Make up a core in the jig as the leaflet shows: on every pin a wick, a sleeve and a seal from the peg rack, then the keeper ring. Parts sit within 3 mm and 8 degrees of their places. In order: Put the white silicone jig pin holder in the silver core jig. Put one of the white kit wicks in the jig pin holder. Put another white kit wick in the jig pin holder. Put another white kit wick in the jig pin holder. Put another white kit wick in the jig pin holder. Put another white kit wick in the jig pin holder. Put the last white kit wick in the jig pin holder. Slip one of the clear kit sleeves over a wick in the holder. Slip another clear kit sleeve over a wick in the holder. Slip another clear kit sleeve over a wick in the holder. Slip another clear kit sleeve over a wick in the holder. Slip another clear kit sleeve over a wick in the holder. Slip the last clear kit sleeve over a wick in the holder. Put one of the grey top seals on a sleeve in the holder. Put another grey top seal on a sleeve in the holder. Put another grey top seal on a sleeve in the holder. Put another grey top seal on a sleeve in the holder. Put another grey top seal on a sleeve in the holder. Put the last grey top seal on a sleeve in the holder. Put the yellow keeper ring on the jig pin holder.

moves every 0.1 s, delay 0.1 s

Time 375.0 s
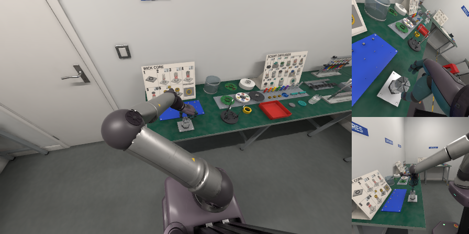C552 R516657374500600500597500523064t515507624i524586625m506586626r490541566l478539560e467564290 E491552

R499499500
hold
hold
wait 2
Rt500498501i499503501m500495498
Rt500492501i496510501m499481490
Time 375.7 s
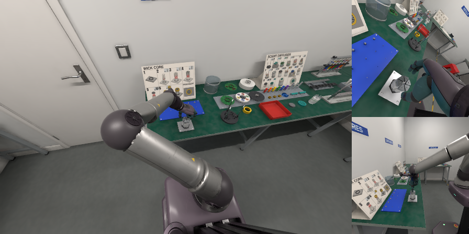C552 R515657374500600500597500523064t515507624i524587626m506585625r490541566l478539560e467564290 E491552

Rt500486500i494515500m499462470
Rt500484498i493515497m500465456
Rm501480462
hold
Ri499501500m501499493
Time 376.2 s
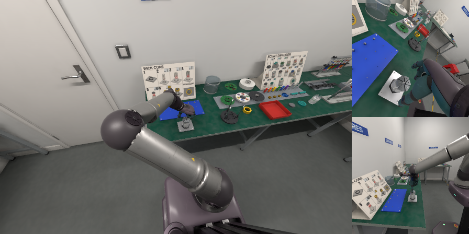C552 R515657374500600500597500523071t515489623i516605624m506544576r490541566l478539560e467564290 E491552

Rm500500498
Rt500508501i499492502
R501502499t500516501i499488502
R501504499i500487501
R501506499t500511500i500489500
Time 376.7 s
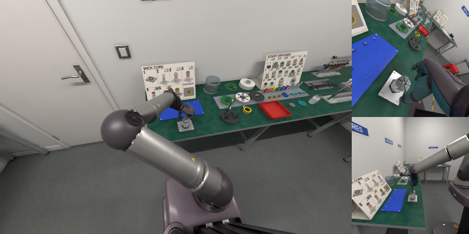C552 R515657374500600500597500523052t515502624i515594626m506544574r490541566l478539560e466564290 E491552

R501506500t500503500i500496500m500500499
R501507500t500503500i500496500m501500500
R501507499t500506500i500497500m500500499r500500499
R501507499t500501500i500500499m500500501r500499500
R502507499i500499500
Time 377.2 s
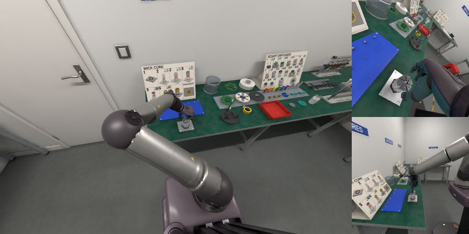C552 R515660374500600500597500523041t515509624i515587625m506544574r490540566l478539560e466565291 E491552

R502507499t500498500
R501507499
R501507499
R501507499
R501507499
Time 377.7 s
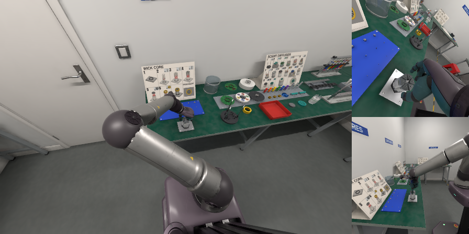C552 R516663374500600500597500523042t515507624i515586626m506544575r490540566l478539560e465567292 E491552

R501507498
R501507498
R501506499
R501505500
hold
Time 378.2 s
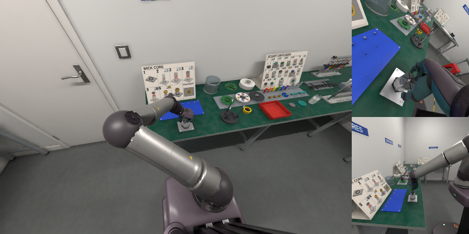C552 R516666374500600500597500523042t515507624i515586626m506544575r490540566l478539560e464568293 E491552

hold
R500500499
hold
R501500499
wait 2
Rt500510500i500490500
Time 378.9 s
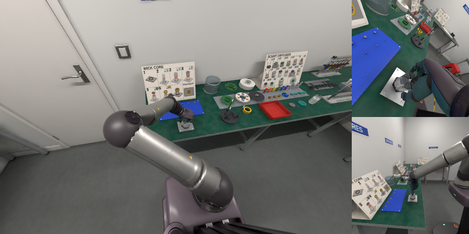C552 R516667374500600500597500523042t515507624i515586626m506544575r490540566l478539560e464569294 E491552

Rt500501500i500499500m500500499
Rt500503500i500497500
Rt500503500i500496500
Rt500503500i500496500
Rt500504500i500496500
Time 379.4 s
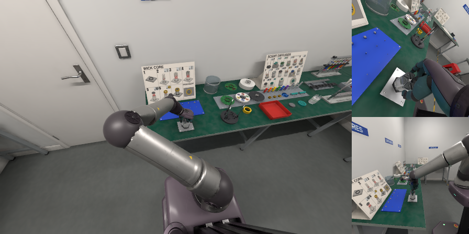C552 R516667374500600500597500523032t515514625i515578626m506544574r490540566l478539560e464569294 E491552

Rt500501500
Ri500498500r500501499l500500499
Ri500497500m500500499
Rt500501500
Rm500500499r500500499
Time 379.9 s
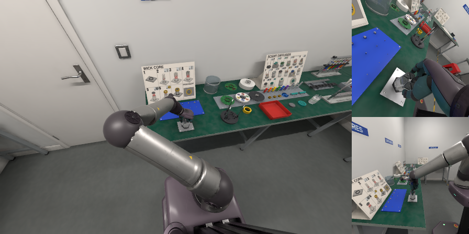C552 R516667374500600500597500523031t515515625i515577626m506544573r490541565l478539559e464569294 E491552

Rt500503500i500499500m500500501r500500501l501500501
hold
Rt500503499i500499499
Rt500503499
hold
Rt501503500
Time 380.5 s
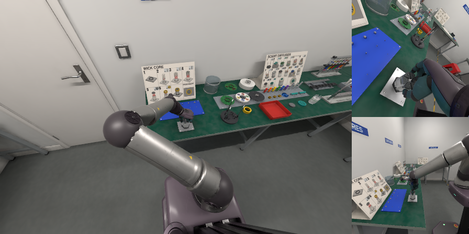C552 R515667374500600500597500523029t515516624i515577625m506544574r490541566l479539560e464569294 E491552

hold
Rt501504500i500498500
hold
R501500499500501500500t501504500
R501500499500502500500i501497500
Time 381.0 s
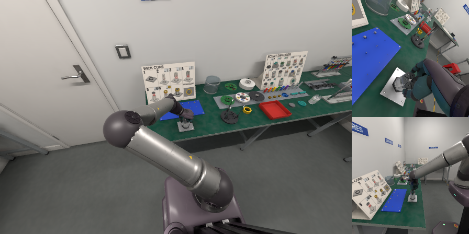C552 R515667374500600500597500523029t515517624i515577625m506544574r490541566l479539560e464569294 E491552

R501500500500503500500
hold
R501499500500503501500i500497500
R501499500t501504500
hold
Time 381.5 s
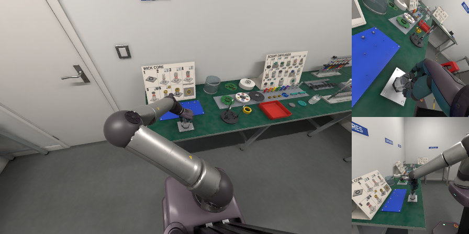C552 R515667374500600500598500519029t515517624i515577625m506544574r490541566l479539560e464569294 E491552

Ri500496500
hold
hold
hold
R500500500500501500500
Rt502505500
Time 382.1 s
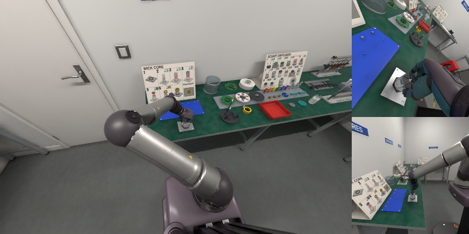C552 R515667374500600500598500519029t515517625i515577626m506544574r490541566l479539560e464569295 E491552

hold
hold
hold
Rt501504499i500495499
hold
